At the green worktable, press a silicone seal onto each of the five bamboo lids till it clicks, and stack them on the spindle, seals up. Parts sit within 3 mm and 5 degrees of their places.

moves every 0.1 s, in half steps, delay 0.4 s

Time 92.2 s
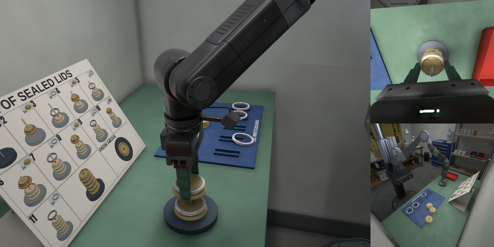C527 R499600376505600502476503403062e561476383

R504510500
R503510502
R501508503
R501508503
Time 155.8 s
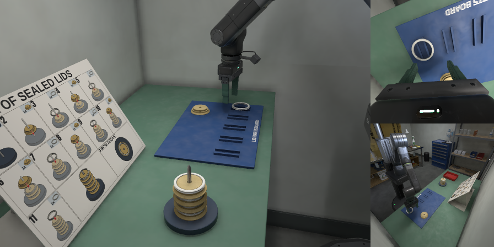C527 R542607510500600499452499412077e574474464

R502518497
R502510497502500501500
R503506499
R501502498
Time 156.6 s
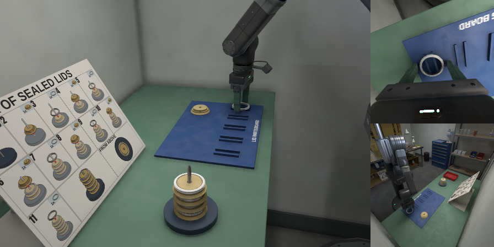C527 R546615510500600500452500412077e573478468

R499502502500500500460
R501500503500500500460
R500498500500500500460
R501498498500500500490
R502498497500500500490
R501498498500500500490
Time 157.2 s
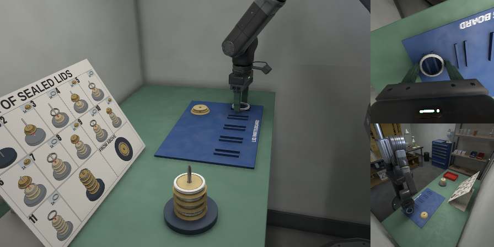C527 R546615510500600500452500412062e573478468

R501498498
hold
hold
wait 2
R501494498
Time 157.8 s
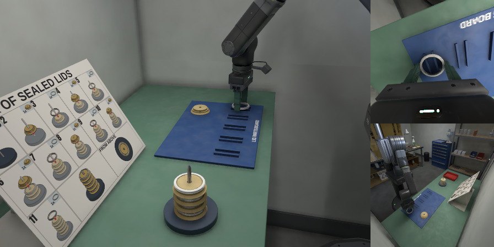C527 R546615510500600499452499412061e573479468

R502488497
R502480497
R501476498
R491466499
R478460498
R455472496502500501500
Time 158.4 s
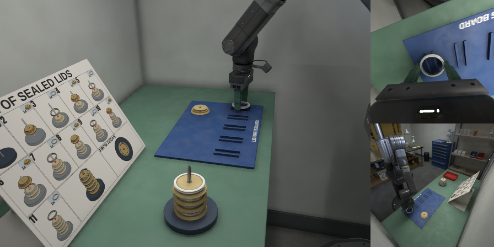C527 R546613510500600500452499412061e574477468

R436490493
R430498492
R431498490502500501500
R429496489
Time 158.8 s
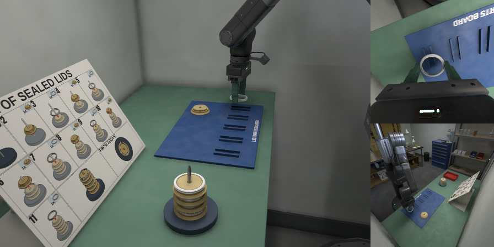C527 R541606510499600500452500412061e574474464

R426498490502500501500
R424500490
R430504492
R451512496502500501500
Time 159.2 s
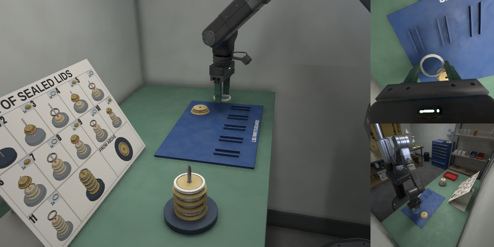C527 R525606508499600501452500412061e567479461

R473520498
R491520499
R500516500
R504512500
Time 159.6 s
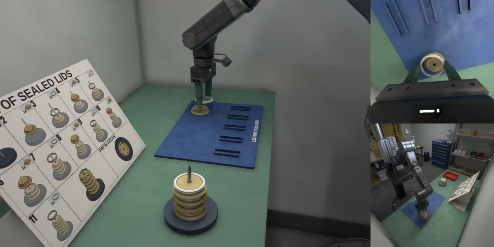C527 R510608507500600502452501412061e560487459

R503508499
hold
R501500498
hold
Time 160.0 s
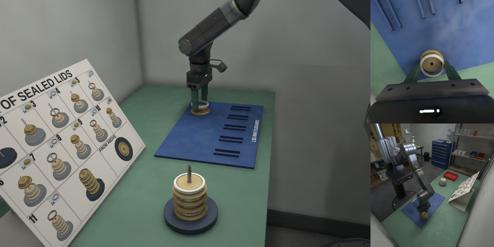C527 R509612507499600502452501412061e559490460

hold
R500498500
R499500502501500498500
R502502501
R500502500501500498500
R500502500
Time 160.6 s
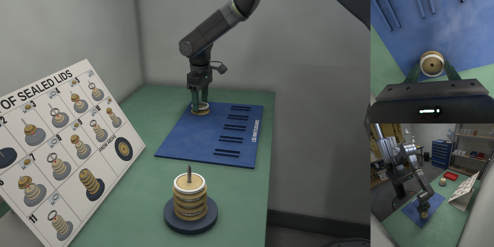C527 R508612507499600502452501412061e558490460

R501502498
hold
R501500498
R499502497
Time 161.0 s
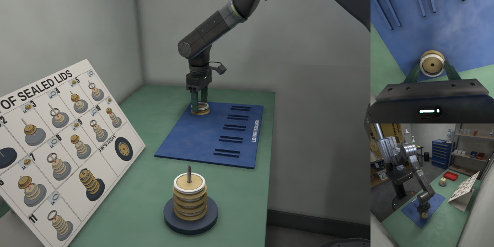C527 R508613508501600503452502412061e558491460

hold
R501504498
R501506498
hold
R503508499
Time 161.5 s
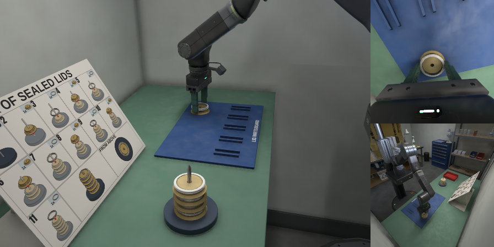C527 R508614508501600502452503412061e557492460

R503508499
R502508501
R500506500
R500506500
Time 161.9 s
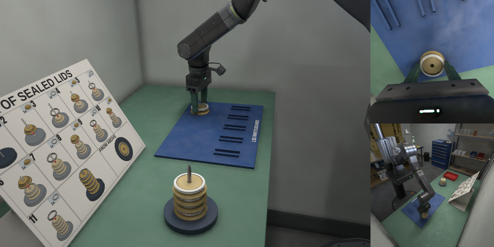C527 R508614508501600502452503412062e557492460

R500508500
R501510498
hold
hold
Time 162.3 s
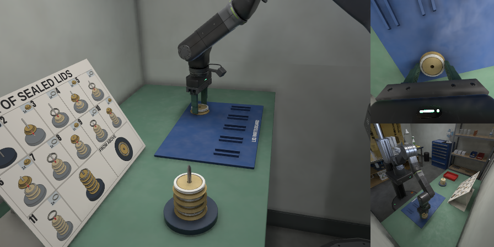C527 R508615508500600503452503412061e557493460

R503506499
R503500499
R503492499
R504484500
R504474498
R502474497
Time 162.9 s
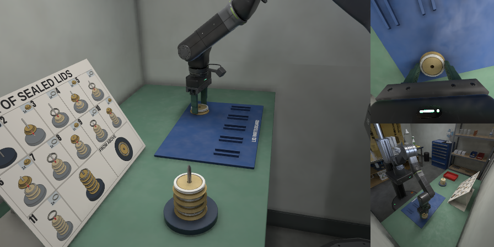C527 R508615508500600503452503412061e557493460

R501478498
R501482498
R501486498
R501490498
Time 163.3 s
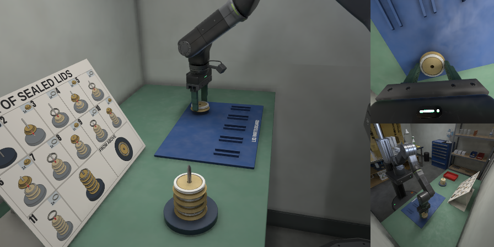C527 R508611508500600503452502412061e559490460

hold
hold
hold
R502494497
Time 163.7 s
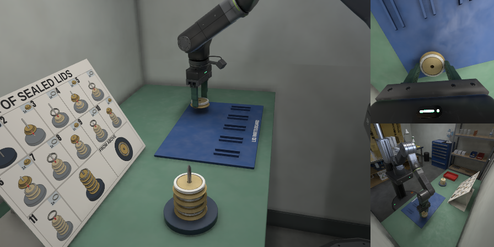C527 R508608508501600502452502412061e559488459

R501486494
R502478489
R502472485500498500500
R500460477500496500500
R497446467
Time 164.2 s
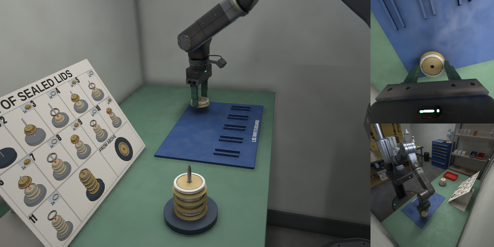C527 R508607507500600503452502412061e560487459

R497440451500496500500
R498442435500496500500
R497456421500496500500
R495470412500494500500
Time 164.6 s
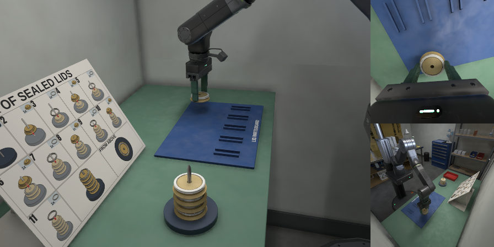C527 R508598503500600503454502411061e562480454

R493480409500494500500
R493484409500496500500
R494488407500496500500
R495488405498494499500
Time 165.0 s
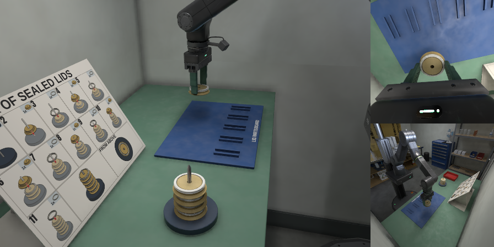C527 R507589486500600503457503410061e566471444

R498486405498494499500
R498482405499496502500
R495484405499496502500
R493488409500494500500
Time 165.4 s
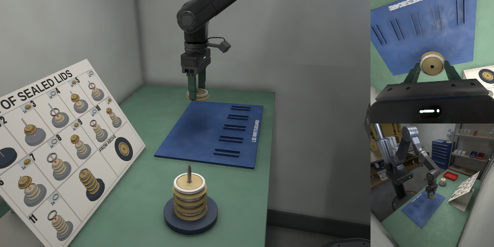C527 R505586465500600503461503408061e567466432

R495486410
R496482411500496500500
R495484410500494500500
R494488407499494502500
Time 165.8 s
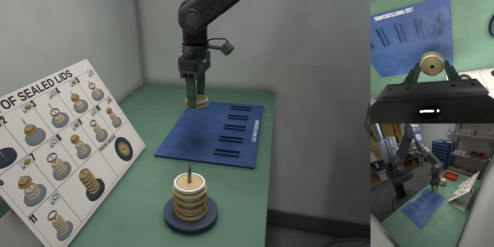C527 R504583444500600503464503407061e569462420

R496492404497496501500
R502490402498496499500
R500490406500494500500
R496488411500494500500
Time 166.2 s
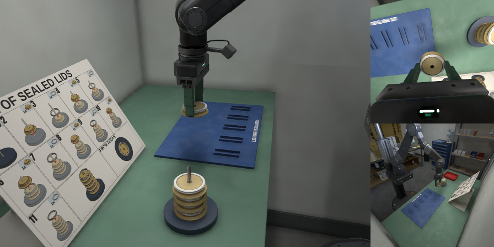C527 R502580424499600504468503405061e571460409

R494490411500496500500
R493492409499496502500
R494496407499494502500
R495500412
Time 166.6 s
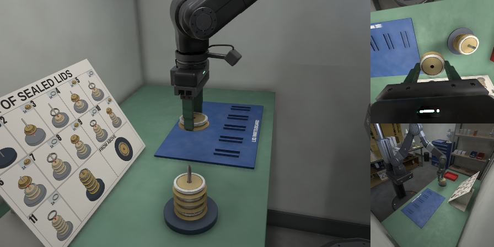C527 R501578402500600504472503404061e572460399

R497504432498496499500
R500508455
R501512475
R502514489499498502500
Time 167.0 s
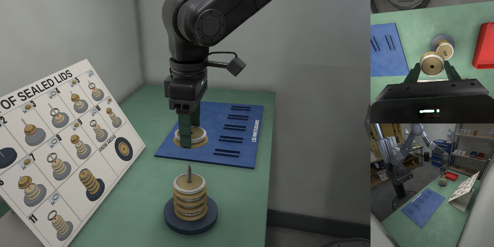C527 R499577382499600504475504403061e573462389

R501514498
R503510502
R503504502
hold
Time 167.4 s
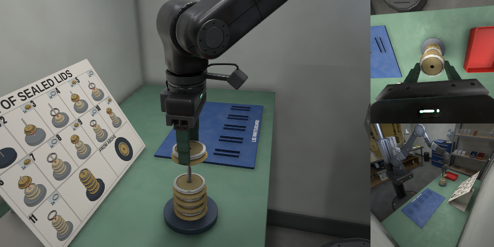C527 R499580375499600503477503403061e571464385

hold
hold
hold
R503498502
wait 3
R502498504
R500502507
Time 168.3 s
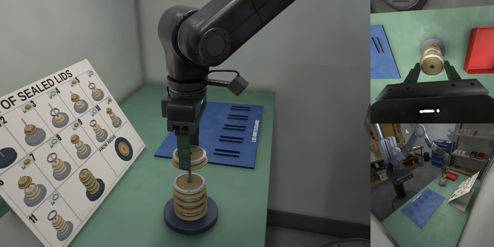C527 R499582375499600503477503403061e571465385

R500504507
R501506503
R502506501
R503506499
R502506501
R502506501
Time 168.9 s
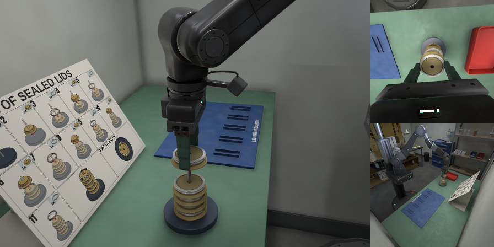C527 R499583376499600503477503403061e570466385

R502506501
R502508501
R502510501
R502510501
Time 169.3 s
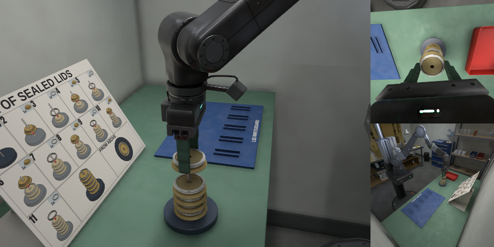C527 R498585376499600503477503403061e569467385

R502510501
R502510501
R502510501
R502510501
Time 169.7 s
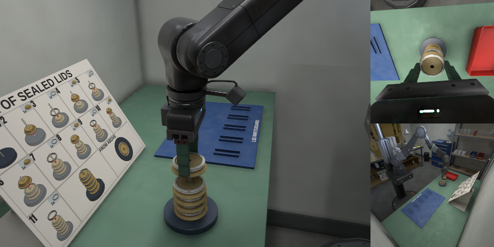C527 R498588376499600503477503403061e568468384

R502508501
R502508501
R502508501
R501510503
